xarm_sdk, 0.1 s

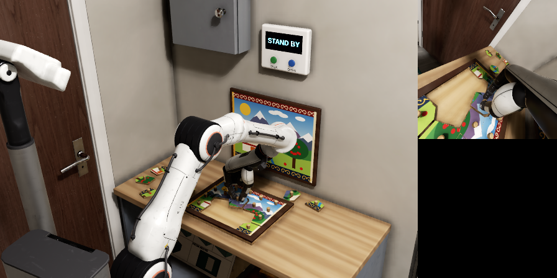R 644 16 47, 0 5 -100, 0 100 5, 0, tips 22 53 177, 23 81 179, 9 64 92, -15 60 81, -31 59 74. Base. Camera -583 -567 952, 78 44 -45, 47 -88 -5
arm.set_servo_cartesian([644.1, 15.7, 46.7, 177.3, -0.1, 180.0])
arm.set_gripper_position(0)
arm.move_thumb(21.9, 52.7, 177.1)
arm.move_index(22.5, 80.7, 178.6)
arm.move_middle(9.1, 63.6, 91.6)
arm.move_ring(-14.7, 60.5, 81.4)
arm.move_little(-31.0, 59.0, 74.2)
base.move(0.0, 0.0, 0.0)

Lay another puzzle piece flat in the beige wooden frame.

arm.set_servo_cartesian([646.9, 14.7, 43.3, 177.3, -0.1, 179.9])
arm.set_gripper_position(3)
arm.move_thumb(23.4, 61.6, 174.4)
arm.move_index(23.4, 72.6, 176.1)
arm.move_middle(9.1, 63.6, 91.5)
arm.move_ring(-14.1, 60.1, 81.8)
arm.move_little(-30.5, 58.9, 74.2)
